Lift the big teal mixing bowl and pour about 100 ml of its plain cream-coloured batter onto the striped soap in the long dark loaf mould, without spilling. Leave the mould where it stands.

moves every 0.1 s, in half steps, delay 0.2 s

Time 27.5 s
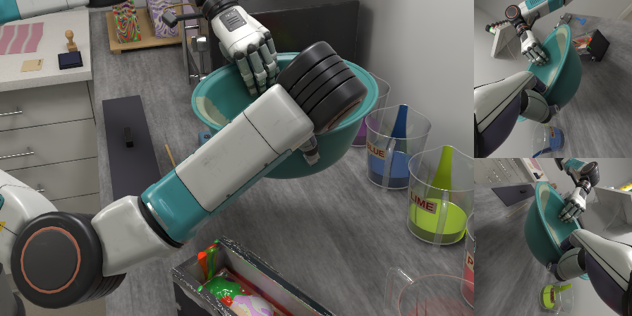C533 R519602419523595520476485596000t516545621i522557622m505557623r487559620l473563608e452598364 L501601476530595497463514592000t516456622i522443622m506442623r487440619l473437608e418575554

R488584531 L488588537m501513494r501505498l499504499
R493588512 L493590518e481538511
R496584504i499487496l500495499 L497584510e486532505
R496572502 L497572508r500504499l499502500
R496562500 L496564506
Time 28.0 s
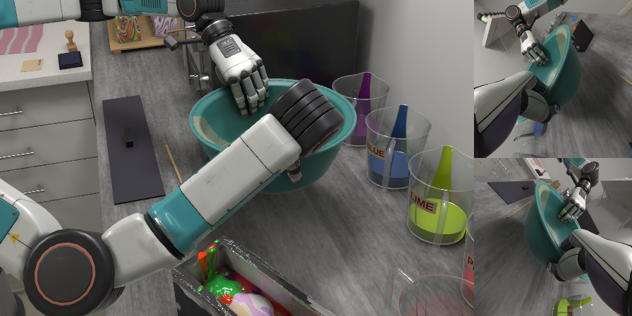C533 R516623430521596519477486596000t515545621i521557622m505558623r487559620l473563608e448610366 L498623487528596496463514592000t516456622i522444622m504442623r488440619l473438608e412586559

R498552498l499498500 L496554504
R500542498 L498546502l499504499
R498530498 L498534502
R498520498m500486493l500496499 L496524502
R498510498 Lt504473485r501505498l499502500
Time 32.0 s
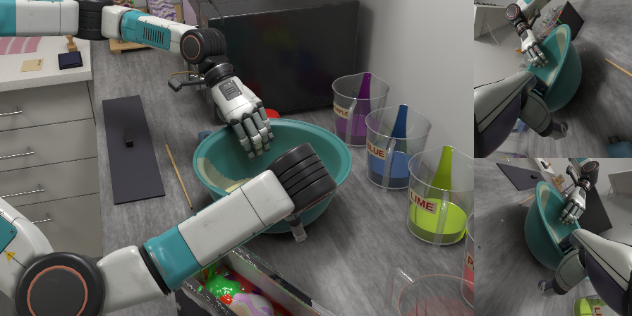C533 R516640430521596519477486596065t515508622i521587623m504587623r488588619l473589604e444616367 L497640487528596497462515591066t515492622i521412623m504412623r488411620l472411604e410594558

R500482496 L496482504
R500470492 L496470506
R501460490 L495460508
R503448490 L495450510
R501440488 L495442512e497466512
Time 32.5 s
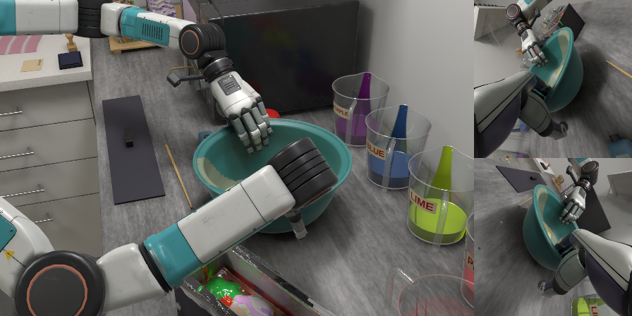C533 R516636429521596519478486596065t515508622i521587623m504587623r488588619l473589604e445613366 L497636489528596497462515591066t515492622i521412623m504412623r488412620l472411604e409591560

R501430488 L495430512
R501422486 L493420510
R501418488 L495418510
R501418492 L497418508
R502424494 L496424506
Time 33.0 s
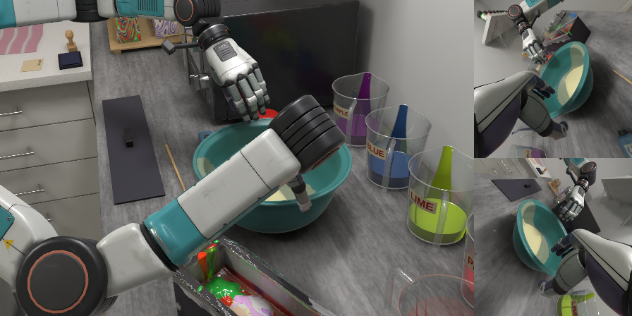C533 R517617426521596519477486596065t515508622i521587623m504587623r488588619l473589604e449605365 L495617492528596497462515591066t515492622i521412623m504412623r488412620l472411604e409582562

R502432496 L496432504
R500444498 L498444502e504468500
R500454500 L500454500
R500470500 L500470500
R498486500
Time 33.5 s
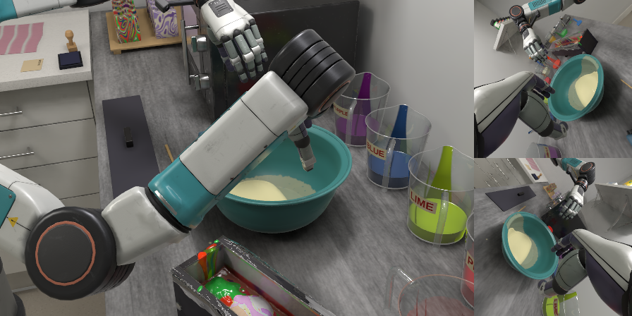C533 R517599424521596519477486596065t515508622i521587623m504587623r488588619l473589604e454596366 L495599493528596497462514591066t515492622i521412623m504412623r488412620l472411604e410574563

hold
hold
R500500500 L500498500
hold
hold
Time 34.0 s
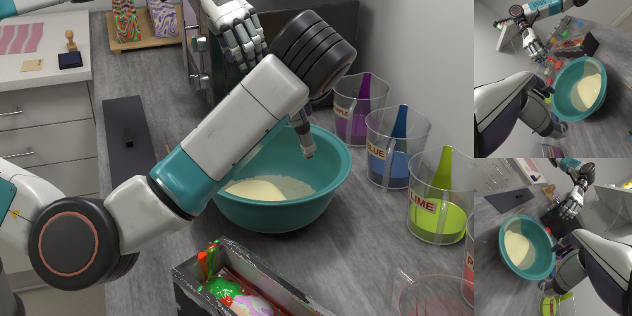C533 R517596424521596519477486596065t515508622i521587623m504587623r488588619l473589604e454596366 L495596493528596497462514591066t515492622i521412623m504412623r488412620l472411604e410573562

hold
hold
hold
hold
hold
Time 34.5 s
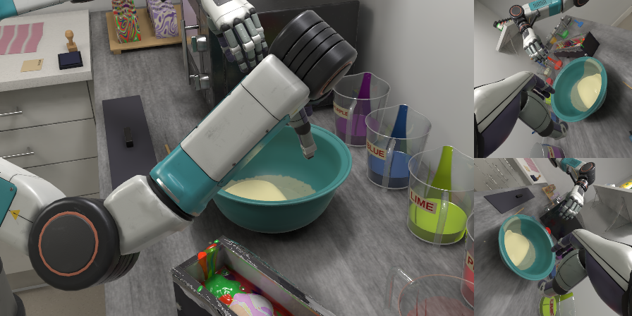C533 R517596424521596519477486596065t515508622i521587623m504587623r488588619l473589604e454596367 L495596493528596497462515591066t515492622i521412623m504412623r488412620l472411604e410573562

hold
hold
hold
hold
hold
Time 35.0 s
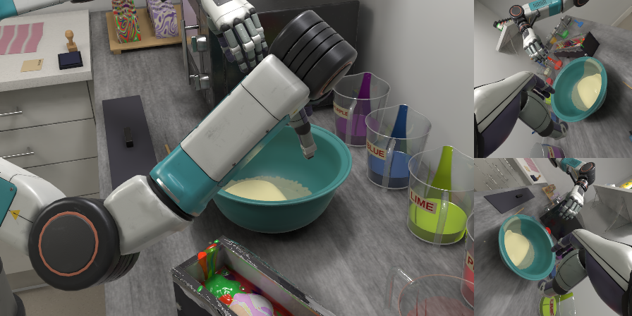C533 R517596424521596519477486596065t515508622i521587623m504587623r488588619l473589604e454596367 L495596493528596497462514591066t515492622i521412623m504412623r488412620l472411604e410573562

hold
hold
hold
hold
hold
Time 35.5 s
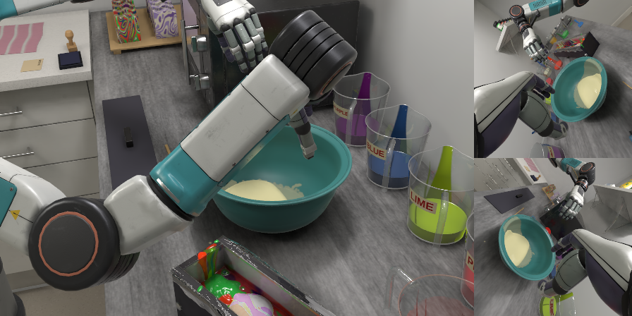C533 R517596424521596519477486596065t515508622i521587623m504587623r488588619l473589604e454596367 L495596493528596497462514591066t515492622i521412623m504412623r488412620l472411604e410573562

hold
hold
hold
hold
hold
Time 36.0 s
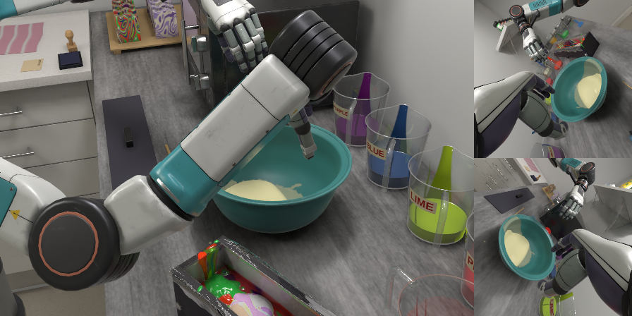C533 R517596424521596519477486596065t515508622i521587623m504587623r488588619l473589604e454596367 L495596493528596497462514591066t515492622i521412623m504412623r488412620l472411604e410573562

done
